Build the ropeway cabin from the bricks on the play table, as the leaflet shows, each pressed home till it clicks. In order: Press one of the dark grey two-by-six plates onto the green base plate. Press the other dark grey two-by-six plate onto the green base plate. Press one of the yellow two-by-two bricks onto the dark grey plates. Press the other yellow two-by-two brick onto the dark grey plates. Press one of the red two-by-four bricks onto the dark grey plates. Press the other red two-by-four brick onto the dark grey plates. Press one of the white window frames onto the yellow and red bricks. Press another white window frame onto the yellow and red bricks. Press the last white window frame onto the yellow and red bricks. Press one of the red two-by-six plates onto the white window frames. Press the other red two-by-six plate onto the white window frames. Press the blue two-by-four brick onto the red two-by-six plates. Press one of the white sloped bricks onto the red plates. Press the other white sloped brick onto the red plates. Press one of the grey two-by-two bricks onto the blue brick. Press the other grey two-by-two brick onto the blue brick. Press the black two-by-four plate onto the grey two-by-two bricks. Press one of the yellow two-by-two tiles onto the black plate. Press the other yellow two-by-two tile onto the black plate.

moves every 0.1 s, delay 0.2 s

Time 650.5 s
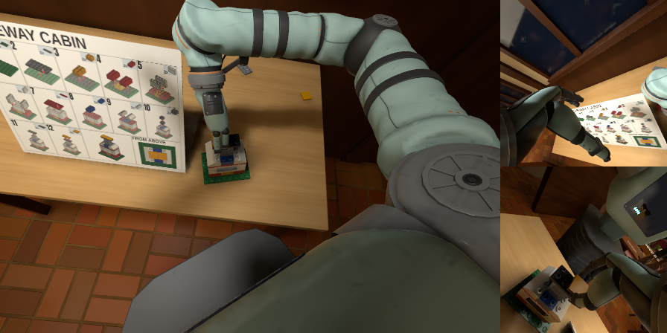C565 R494605311500600499520499402027t513519604i517558605m503558605e559560333 L454524311500600500550500413081t513510603i518411604m503410605e415483234 E470555

hold
R500500498
R500500498
R500500499
R500500499
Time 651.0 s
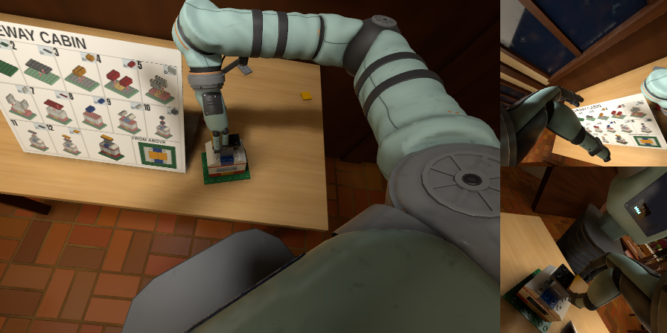C565 R494606312500600499520499402027t513519604i517558605m503558605e559560333 L454524311500600500550500413081t513510603i518411604m503410605e415483234 E470555

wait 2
Rt500510498i500493498m500496498
Rt500503500i500498500m500499500
Rt500499500i500501500m500501500
Rt500499500i500501500m500501500
Rt500498500i500502500m500502500
Rt500498500i500502500m500503500
Rt500494500i500507500m500507500
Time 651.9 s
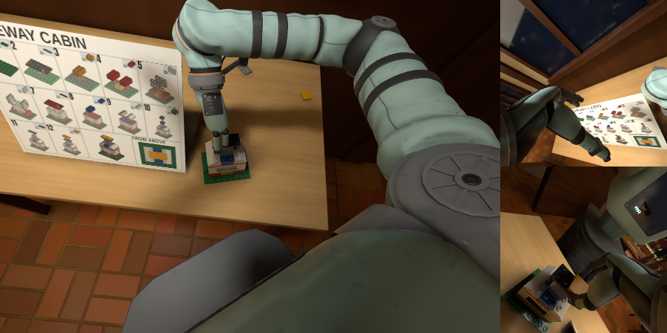C565 R494606312500600499520499402031t513517604i517560605m503560605e559561333 L454524311500600500550500413081t513510603i518411604m503410605e415483234 E470555

Rt500495500
Rt500497500
hold
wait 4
R500496499
R500494499
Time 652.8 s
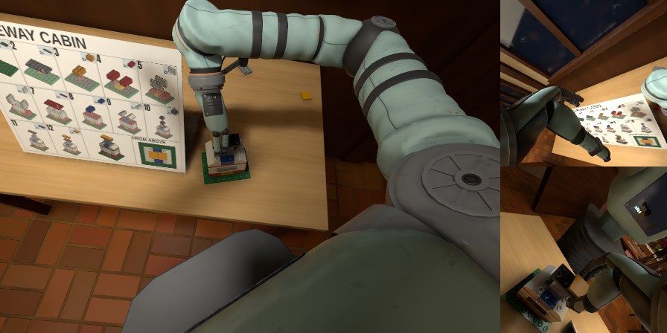C565 R494606312500600499520499402042t512512604i518567605m503567605e559561333 L454524311500600500550500413081t513510603i518411604m503410605e415483234 E470555

R500493499
R500492499
R500493499
R500496499
hold
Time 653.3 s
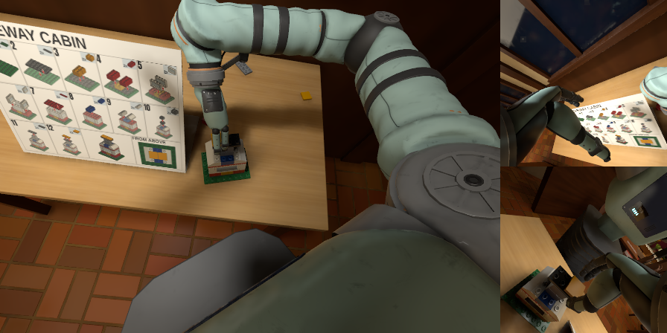C565 R494603312500600499520499402042t512512604i518567605m503567605e559559333 L454524311500600500550500413081t513510603i518411604m503410605e415483234 E470555

R500498499
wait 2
Rt500504500i500497500m500497500
Rt500506500i500495500m500495500
Rt500506500i500495500m500495500
Rt500505500i500495500m500495500
Rt500504500i500495500m500495500
Rt500504500i500495500m500495500
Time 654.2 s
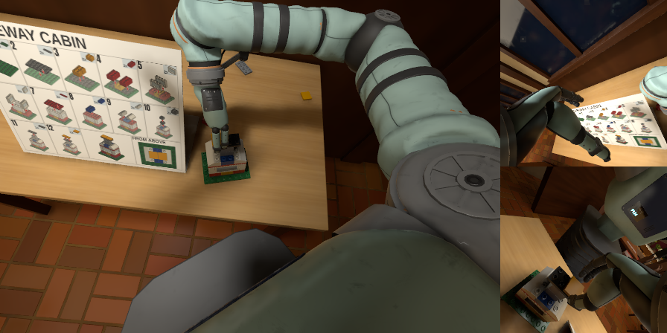C565 R494603312500600499520499402034t512517604i517563605m503563605e559558333 L454524311500600500550500413081t513510603i518411604m503410605e415483234 E470555

Rt500504500i500495500m500495500
Rt500504500i500495500m500495500
Rt500504500i500495500m500494500
Rt500504500i500494500m500494500
Rt500504500i500494500m500494500
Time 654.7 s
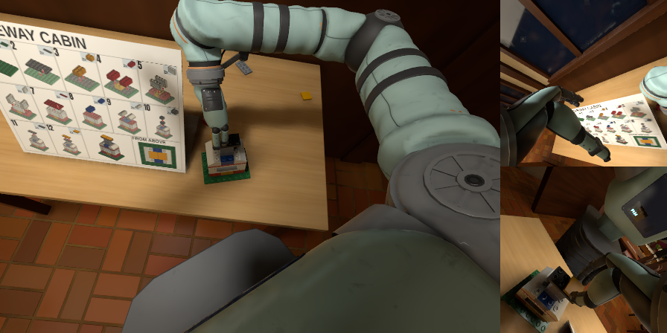C565 R494603312500600499520499402021t513522605i517556605m503556605e559558333 L454524311500600500550500413081t513510603i518411604m503410605e415483234 E470555

Rt500505500i500494500m500495500
Rt500505500
Ri500499500m500499500
Rt500506498i500496498m500498499
Rt500502500i500500499m500500499
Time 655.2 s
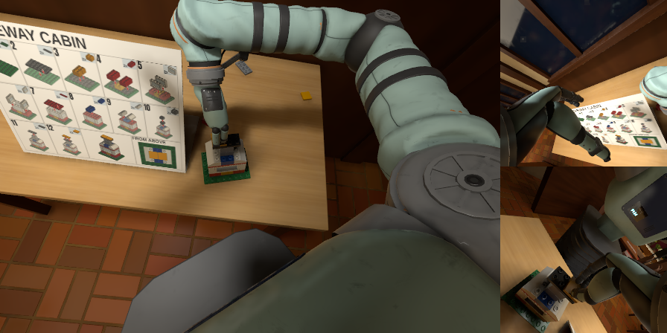C565 R494603312500600499520499402007t513528605i517548606m503548606e559558333 L454524311500600500550500413081t513510603i518411604m503410605e415483234 E470555

hold
Ri500502501m500501500
hold
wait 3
R500500499
R500502499
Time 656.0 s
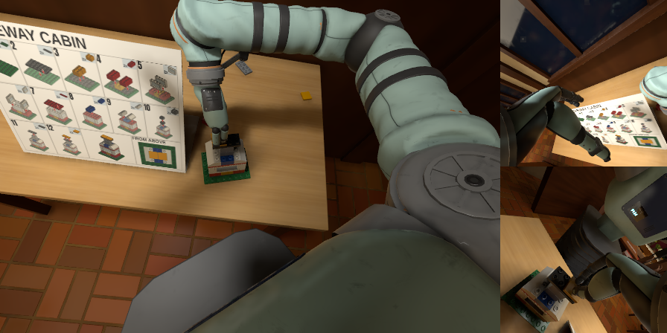C565 R494603312500600499520499402003t513531605i517547605m503547605e559558333 L454524311500600500550500413081t513510603i518411604m503410605e415483234 E470555

R500502499
R500503500
R500504500
R500505500
R500505500m500500501
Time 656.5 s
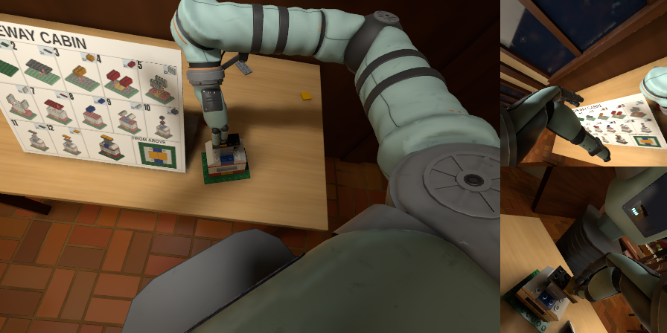C565 R494604312500600499520499402003t513532605i517547605m503547605e559559334 L454524311500600500550500413081t513510603i518411604m503410605e415483234 E470555

R500506500
R500507500i501500500
R500508500t499499500
R500499500
R501499500500500500500i500499500
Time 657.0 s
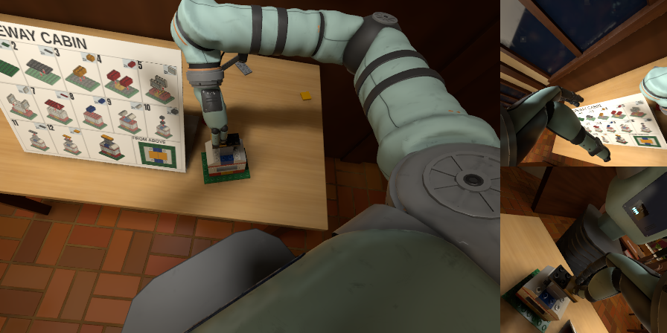C565 R493604313500600500520500402003t513532604i518547605m503547605e558559334 L454524311500600500550500413081t513510603i518411604m503410605e415483235 E470555

hold
hold
hold
Rm500501500
R501498500500501500500
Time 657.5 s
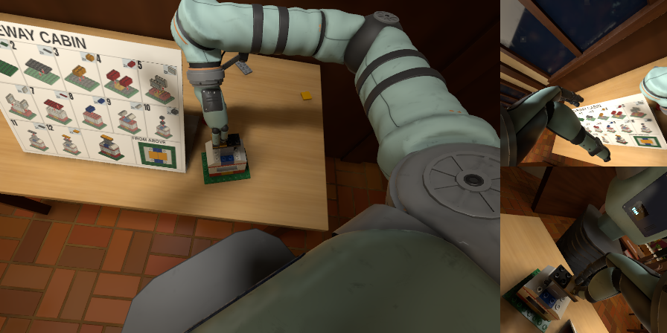C565 R494604312500600500520500402003t512532604i518547605m503547605e559559333 L454524311500600500550500413081t513510603i518411604m503410605e415483234 E470555

R502495502500502500500t501500501i500501500
R504492506501504500500t501500500
R508490512501507500500
R512491517500511500500
R516494521500514499500
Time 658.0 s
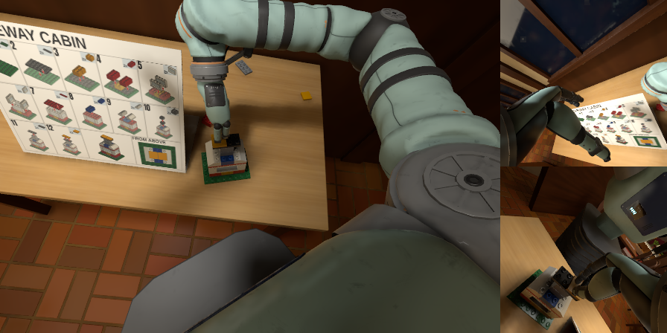C565 R495602315500600500515500401004t513531605i518547605m503548605e561558333 L454524311500600500550500413081t513510603i518411604m503410605e415483234 E470555

R519497522500516499500
R519500520500517500500
R518502518501517500500
R517502517501517500500
R517502517500517500500
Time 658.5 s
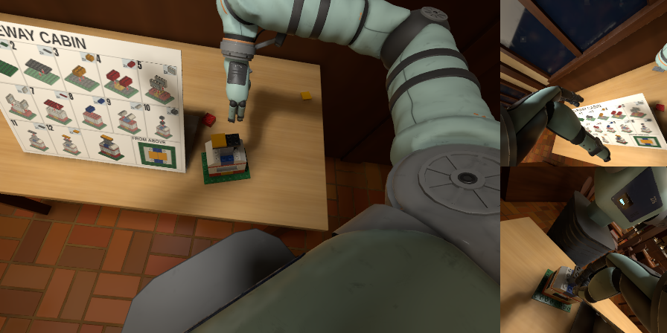C565 R505601326500600500486500401004t513531604i518547605m503548605e573554331 L454524311500600500550500413081t513510603i518411604m503410605e415483234 E470555

R518503517500517500500
R520505519501517500500
R523507521501517500500
R525509523500517500500
R528511525500517500500
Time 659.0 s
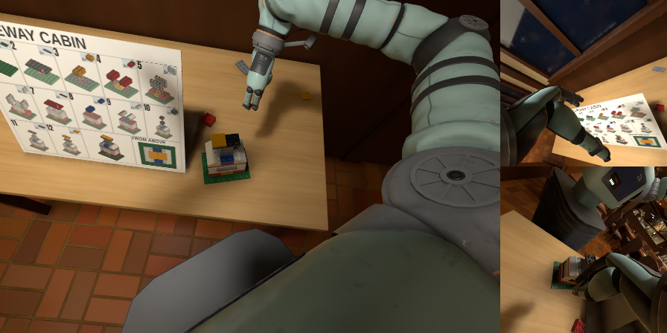C565 R515604338500600501454500411004t513531604i518547605m503548605e586553326 L454524311500600500550500413081t513510603i518411604m503410605e415483234 E470555

R530512525501517500500
R531513525501517499500
R531513525500517499500
R531513525500517500500
R531513525501517500500
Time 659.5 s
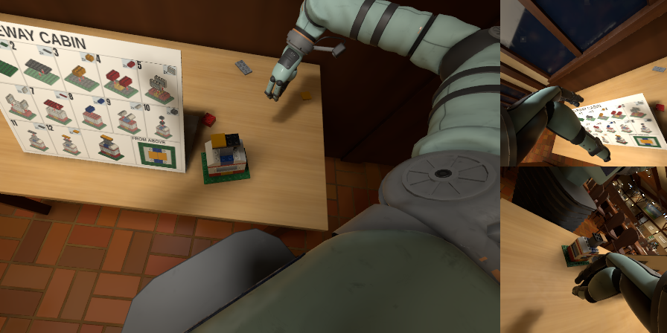C565 R531611352500600500428500431004t513531604i518547605m503548605e596553320 L454524311500600500550500413081t513510603i518411604m503410605e415483234 E470555

R531512525501517500500
R530513526501517500500
R529515525501516499500e498507501
R528517525501513499500
R527519526501511500500e489526504
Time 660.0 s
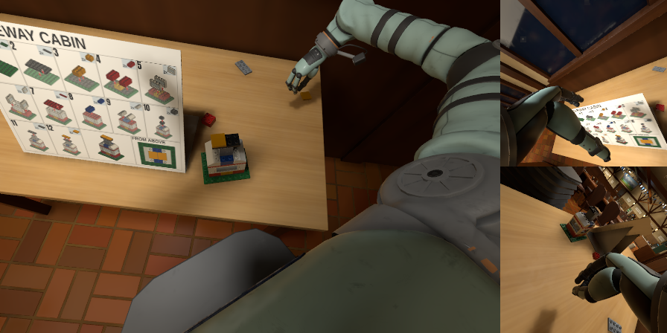C565 R549619367500600500409500458004t513531604i518547605m503548605e600555317 L454524311500600500550500413081t513510603i518411604m503410605e415483234 E470555

R525520524501508500500e483533505
R522520520501506499500e478530507
R516516514501504499500
R510511508
R504505504
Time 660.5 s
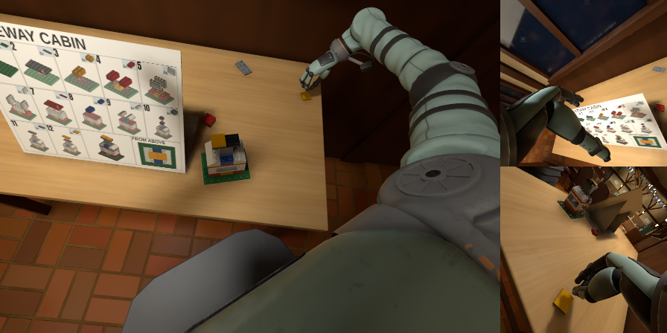C565 R563631381499600500403499474004t513531604i518547605m503548605e593567319 L454524311500600500550500413081t513510603i518411604m503410605e415483234 E470555

R500501501
hold
hold
R500498498500501500500
hold
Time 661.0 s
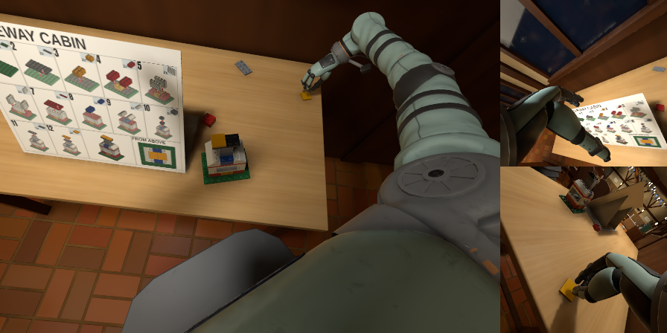C565 R565634383500600501403500474004t513531604i518547605m503548605e588570321 L454524311500600500550500413081t513510603i518411604m503410605e415483234 E470555

Rt500499501i500502501m500499499
Rt499490502i499512502m500494495
Rt499476502i498527502m501487479
Rt500465500i497535499m502488466
Rt501467497i496530496m501495465
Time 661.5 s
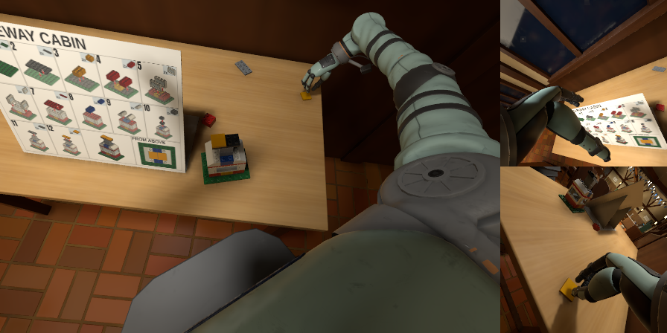C565 R565634383500600500403500475010t512527606i518554607m503544602e588570321 L454524311500600500550500413081t513510603i518411604m503410605e415483234 E470555

Rt501478496m501501479
hold
Rm500501497
Ri499504499m500501498
hold
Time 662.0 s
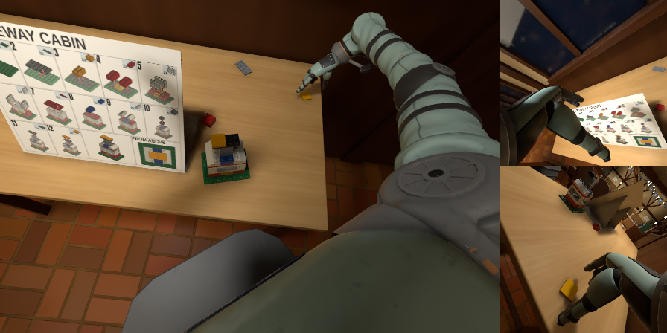C565 R565634383500600500403500475057t513491603i514585605m505536565e588570321 L454524311500600500550500413081t513510603i518411604m503410605e415483234 E470555

hold
hold
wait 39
R499498498t500502501i500498501
R498500499t500509500i500490499e493507501
R497503499t500514495i500484491
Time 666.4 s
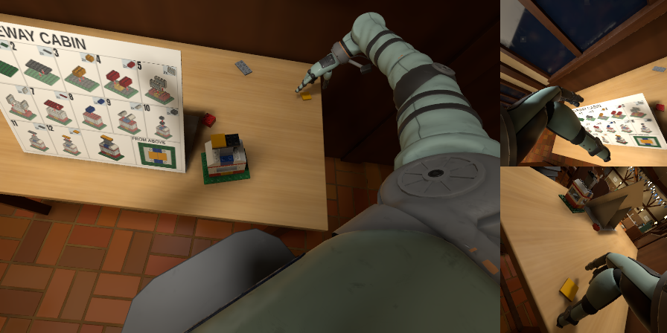C565 R565634383500600500403500475061t513490603i513589604m505537563e588570321 L454524311500600500550500413081t513510603i518411604m503410605e415483234 E470555

R497506499t500515490i500489492
R497506499t500512487i500491488
R497507499t500508491i500497494
R498507499t500504495i500496495
R498505498t500502499i500500499
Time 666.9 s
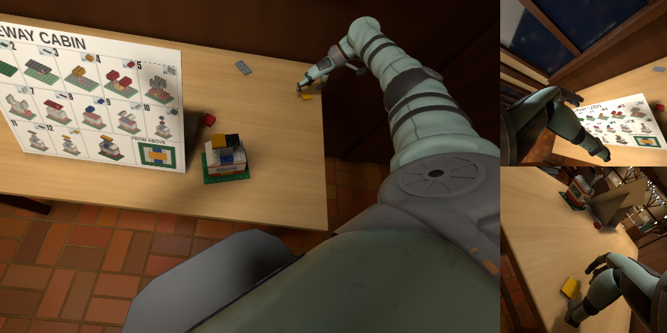C565 R564637383500600500403500475033t513508594i513571594m505537563e585573322 L454524311500600500550500413081t513510603i518411604m503410605e415483234 E470555

R499503498t500505499i501493498m500500499
R499501498t500501500i500498500
R499499498t500505499i500495499
Rt500499500i500501501
Ri500501500
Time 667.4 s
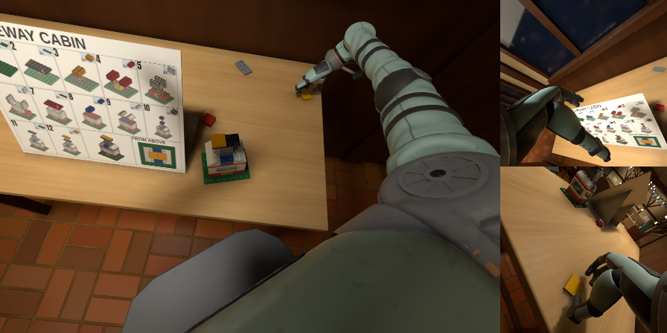C565 R564640384500600500403500475026t513513591i513566591m505537562e582574323 L454524311500600500550500413081t513510603i518411604m503410605e415483234 E470555

hold
hold
hold
R499497497
hold
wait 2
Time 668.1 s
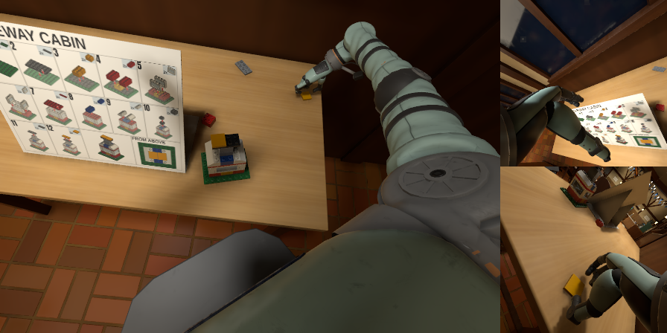C565 R564640383500600500403500475027t513512591i513566591m505537562e582574323 L454524311500600500550500413081t513510603i518411604m503410605e415483234 E470555

R500502498
R500506498
R500506497
R499504497
hold
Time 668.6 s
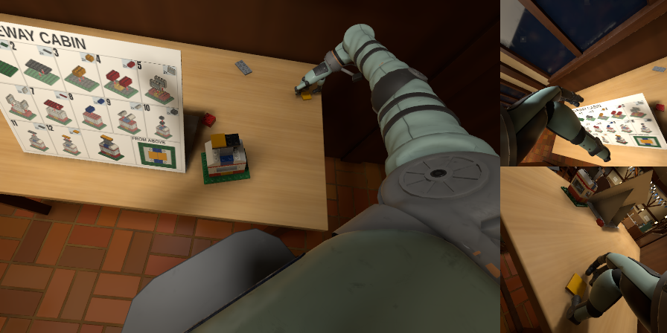C565 R564642384500600500403500475027t513512591i513566591m505537562e580575323 L454524311500600500550500413081t513510603i518411604m503410605e415483234 E470555

hold
hold
R499498498
R499499498
R499499498
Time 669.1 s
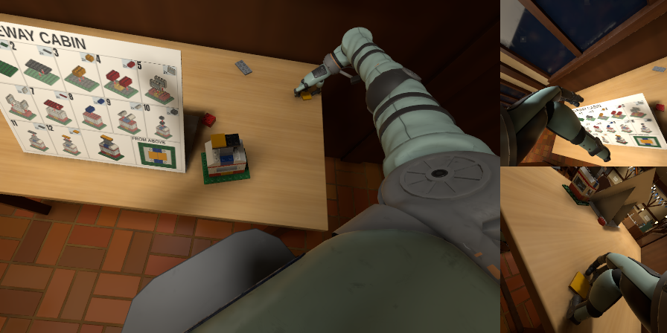C565 R564644383500600500403500475027t513512591i513566591m505537562e578576324 L454524311500600500550500413081t513510603i518411604m503410605e415483234 E470555

R499499497
R499497497
hold
hold
hold
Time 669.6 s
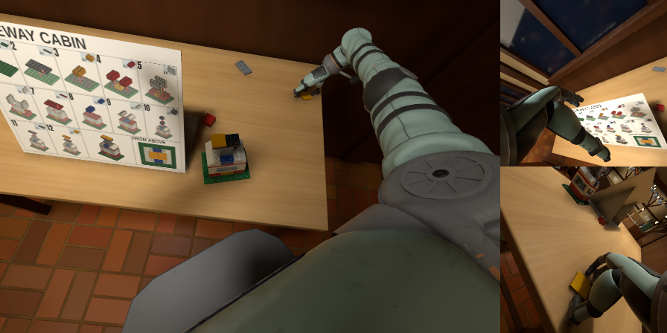C565 R564644384500600500403500475027t513512591i513566591m505537562e577576324 L454524311500600500550500413081t513510603i518411604m503410605e415483234 E470555

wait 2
Rt501504499i501496500
Rt501505499i501495500
Rt501505500
Ri500495500
Ri500495500
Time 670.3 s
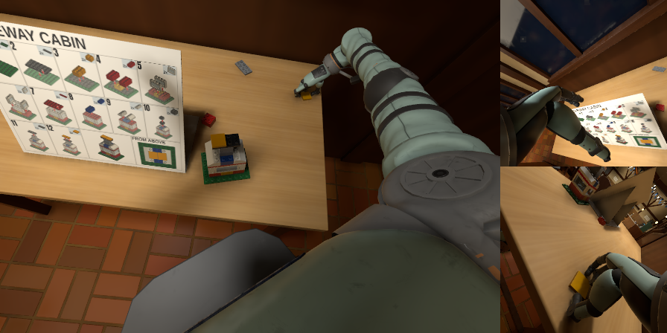C565 R564644384500600500403500475022t514516590i514563591m505537562e577576324 L454524311500600500550500413081t513510603i518411604m503410605e415483234 E470555

Ri500495500
Rt500499500i500500501
R500498497t499500499i500499499m500500499
R500499497t499502499m500500497
Rt500504499i501496499
Rm500500497
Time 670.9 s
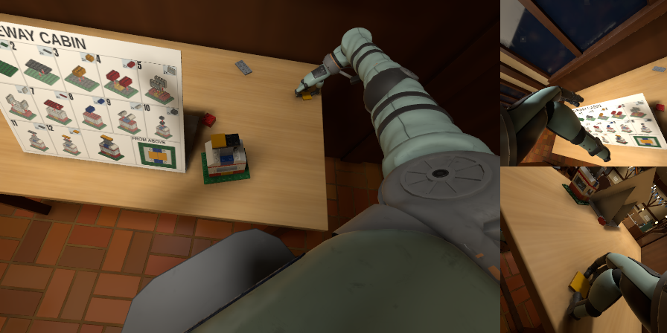C565 R564644384500600500403500475019t514516591i514559592m505537562e577576324 L454524311500600500550500413081t513510603i518411604m503410605e415483234 E470555

Rm500500497
hold
R499499497m500500498
hold
hold
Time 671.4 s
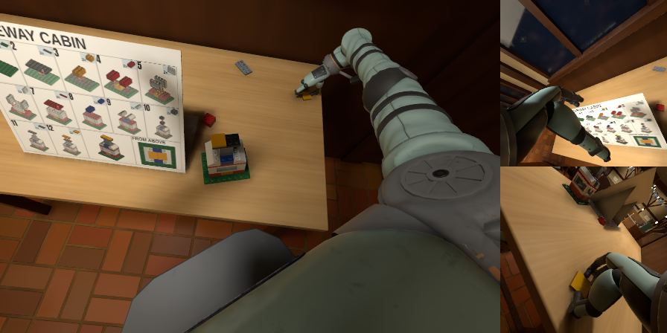C565 R564644384500600500403500475017t514518590i515558591m505537557e576576324 L454524311500600500550500413081t513510603i518411604m503410605e415483234 E470555

R499498498
hold
hold
hold
R497497496500499500500
R494496494500497500500
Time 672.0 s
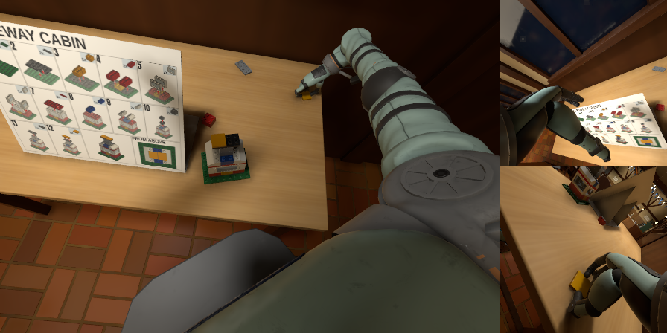C565 R564644384500600500403500475017t514519591i515558591m505537556e576576325 L454524311500600500550500413081t513510603i518411604m503410605e415483234 E470555

R486495490500494500500
R477496486500491500500
R468497481500487500500
R461498478500485500500
R458499476500484500500
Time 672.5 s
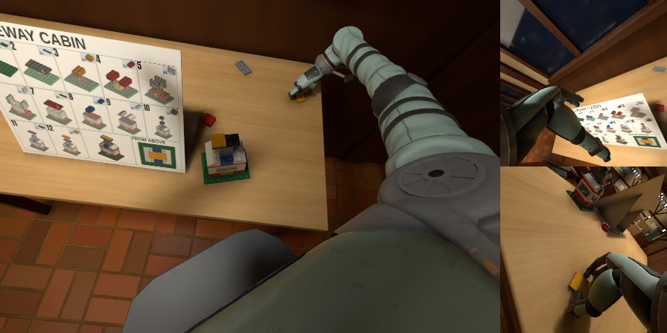C565 R556644380500600500407500464016t514519591i515558592m505537556e581577322 L454524311500600500550500413081t513510603i518411604m503410605e415483234 E470555

R456499474500483501500
R454499473499482501500
R454499473499482500500e483504505
R454498473500483500500
R454497474500483500500
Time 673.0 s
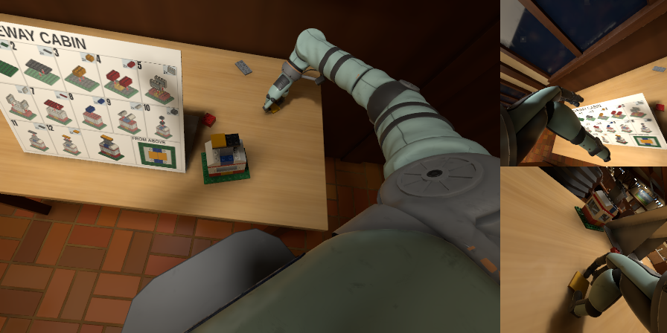C565 R532644366500600500423501436016t514519591i515558592m505537556e581580321 L454524311500600500550500413081t513510603i518411604m503410605e415483234 E470555

R457497476499484501500
R462498478499485501500
R470498482500488500500
R478499487500491500500
R486500492500494500500
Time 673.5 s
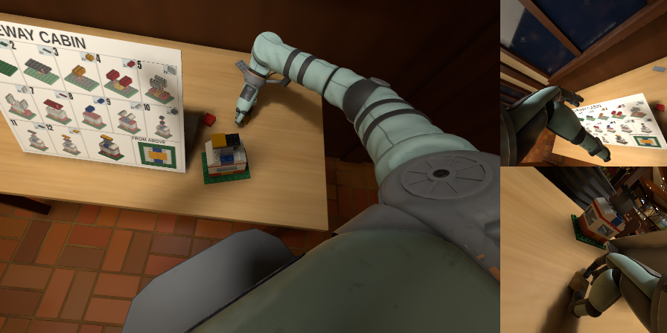C565 R509643353500600500446500416016t514519591i515558592m505537556e570582323 L454524311500600500550500413081t513510603i518411604m503410605e415483234 E470555

R492500495500496500500
hold
R499500498
hold
hold
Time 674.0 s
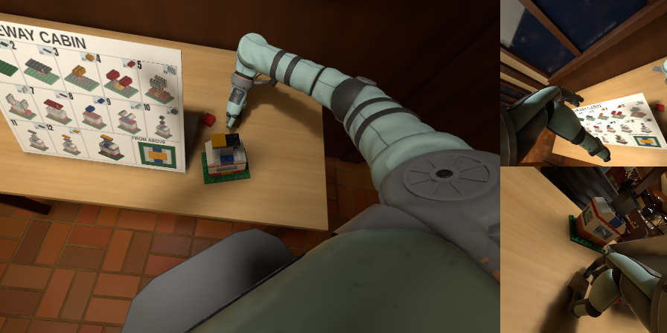C565 R503643350500600500453500412016t514519591i515558591m505537556e563583324 L454524311500600500550500413081t513510603i518411604m503410605e415483234 E470555

R500500499500499500500t501501500i500497499
Rt500501500i500499500
R500499499500499500500t500499500i500501500
R500499499500499500500t499498500
Rt499497500i500502500
Rt499497500i499503500
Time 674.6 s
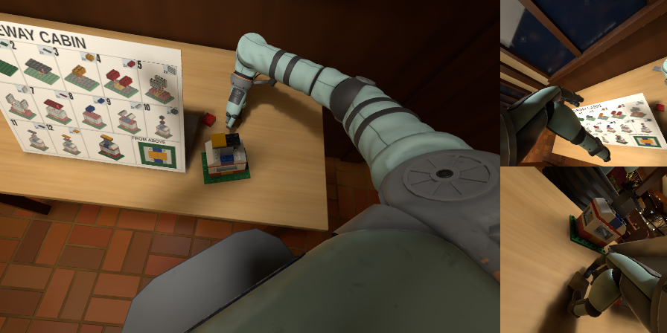C565 R503643350500600500455500411017t515518591i515559591m505537556e563583324 L454524311500600500550500413081t513510603i518411604m503410605e415483234 E470555

Rt499496500i499506500m500500501
Rm500500503
Rm500500505
hold
R500499500m500500503
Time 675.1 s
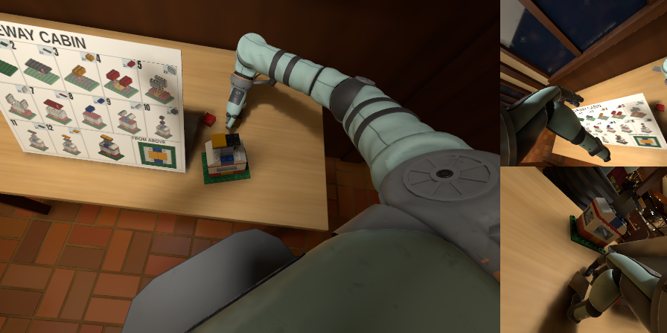C565 R503643350500600500455500411025t513513591i514565591m505537558e563583324 L454524311500600500550500413081t513510603i518411604m503410605e415483234 E470555

hold
Rm500500501
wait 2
R500499499
hold
R500499499
R500500499
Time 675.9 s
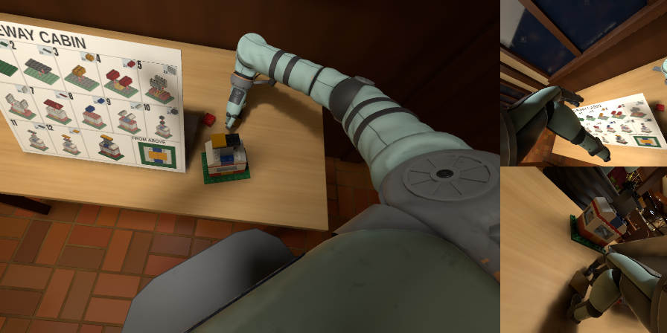C565 R503644351500600500455500411025t513513591i514565591m505537562e562583324 L454524311500600500550500413081t513510603i518411604m503410605e415483234 E470555

hold
R500498499
hold
hold
R500498498
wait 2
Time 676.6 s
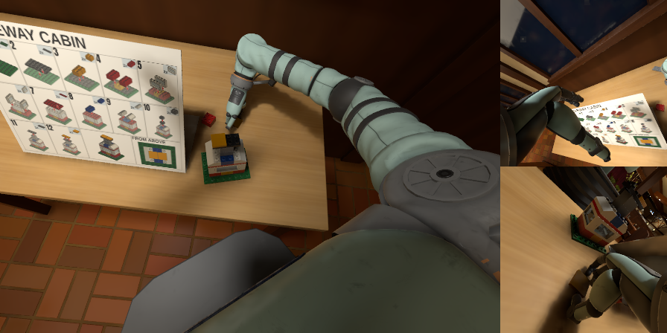C565 R503644351500600500455500411025t513513591i514565591m505537562e562583324 L454524311500600500550500413081t513510603i518411604m503410605e415483234 E470555

Rt500503500i500497500
Rt500505500i500495500
Rt501504500
Ri501495500
Rt501502500i501495500
hold
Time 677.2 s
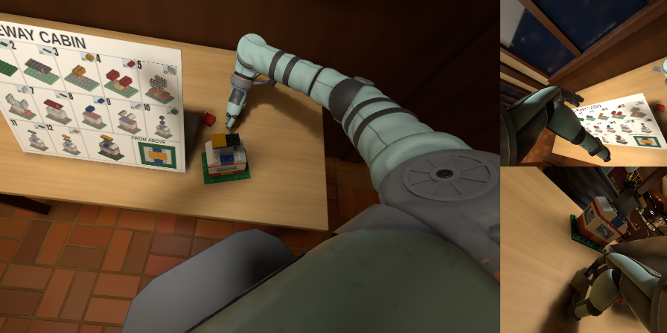C565 R503644351500600500455500411019t513517591i514561591m505537562e562583324 L454524311500600500550500413081t513510603i518411604m503410605e415483234 E470555

Rt500499500i500499500
R500499499t499501499i500498499m500500498
R500500499m500500497
Rt500504499i500497499
Rm500500497
Rm500500497
hold
Ri500496500m500500498
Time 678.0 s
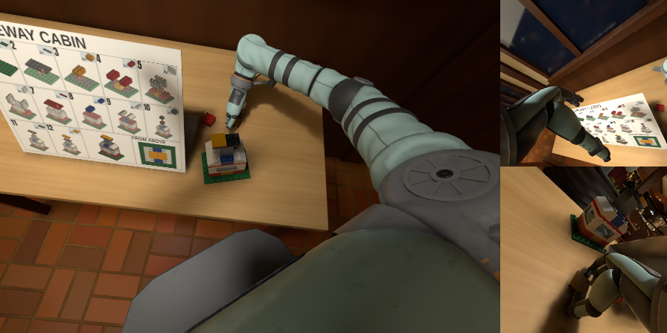C565 R503644351500600500455500411017t514518590i514558591m505537559e562583324 L454524311500600500550500413081t513510603i518411604m503410605e415483234 E470555

hold
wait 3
R500494499
R499488498500499500500
R494484498500496500500
R486482498500492500500
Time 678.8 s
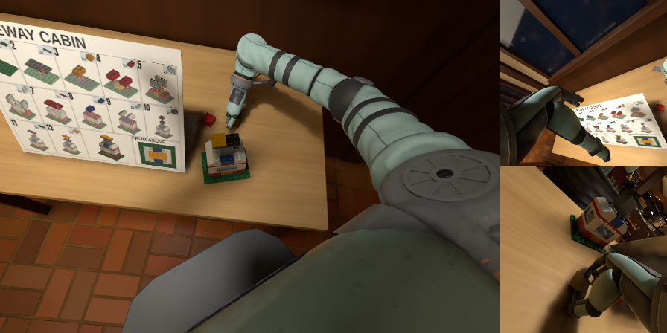C565 R503643351500600500455500411016t514519591i514558592m505537556e563583324 L454524311500600500550500413081t513510603i518411604m503410605e415483234 E470555

R475483498500488500500
R465486498500485500500
R464491498500483500500
R468496497501484500500
R479500497501489500500
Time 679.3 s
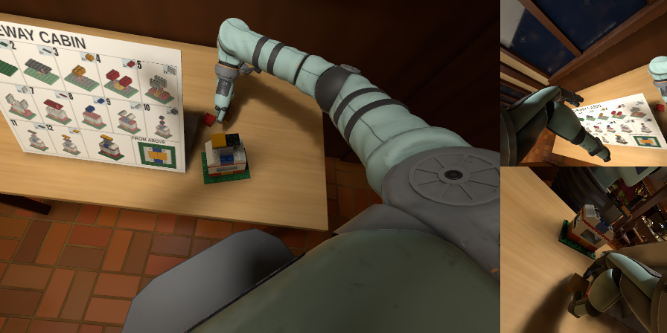C565 R493636350500600499472500404016t514519591i514558592m505537556e551579327 L454524311500600500550500413081t513510603i518411604m503410605e415483234 E470555

R489503498501494500500
R496504498501497500500
R500504499
R501502499
hold
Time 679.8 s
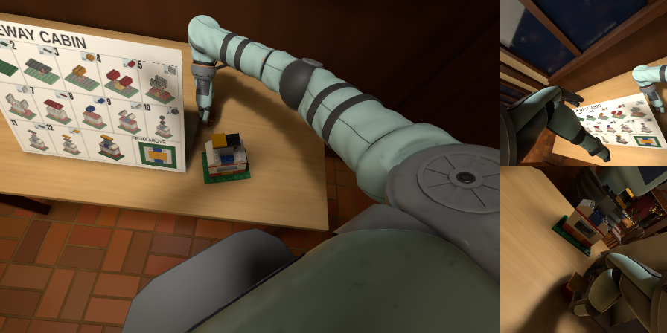C565 R483637350500600500490500401016t514519591i514558592m505537556e534577326 L454524311500600500550500413081t513510603i518411604m503410605e415483234 E470555

hold
R500498499
hold
R501499499
hold
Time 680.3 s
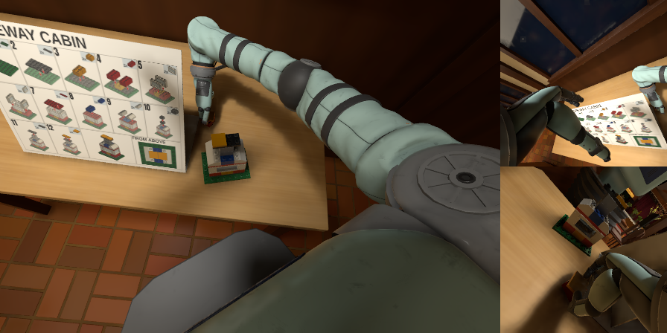C565 R482637350500600500490500400016t514519591i514558592m505537556e534577326 L454524311500600500550500413081t513510603i518411604m503410605e415483234 E470555

R501498498
hold
hold
hold
hold
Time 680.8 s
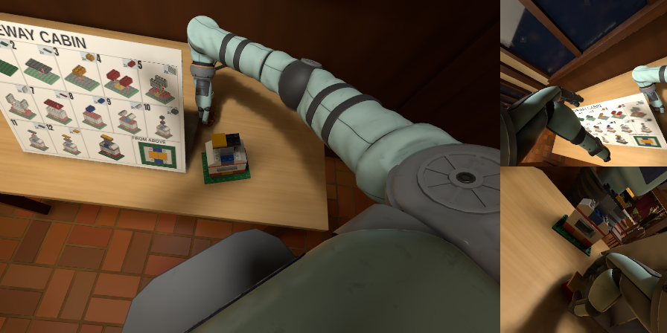C565 R482637350500600500490500401016t514519591i514558592m505537556e534577326 L454524311500600500550500413081t513510603i518411604m503410605e415483234 E470555

R500499499t500501499i500498499
R501500500t500501500i500499500
Rt500499500i500501500
Rt500498500i500502500
R501500499t500497500i500503500
Rt499496500i499504500
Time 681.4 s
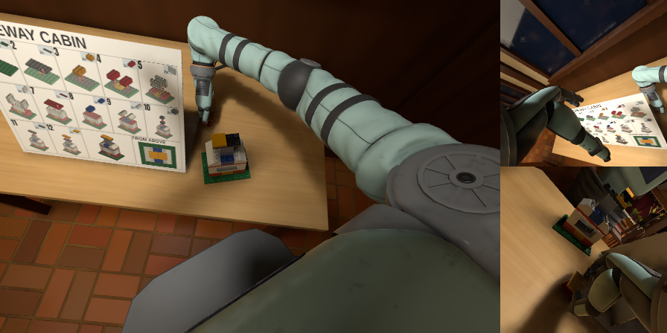C565 R482637350500600500490500401016t514519591i514558591m505537556e534577326 L454524311500600500550500413081t513510603i518411604m503410605e415483234 E470555

Rt498493500i499508500m500500502
Rt498495500m500500504
Rt499497500m500500505
Rm500500504
Rt501500500m500500503
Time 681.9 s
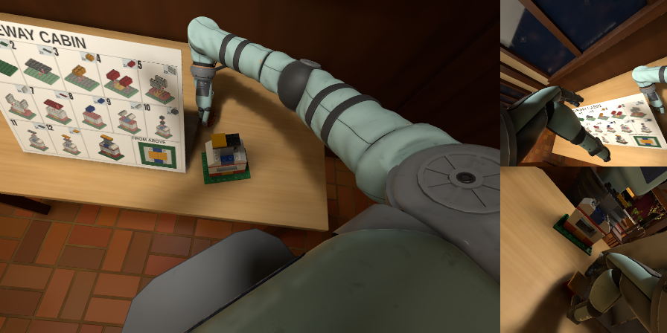C565 R483638350500600500490500401027t513512591i513566592m505537558e534577325 L454524311500600500550500413081t513510603i518411604m503410605e415483234 E470555

hold
R501497499
R501496499
R501494498
R501490498
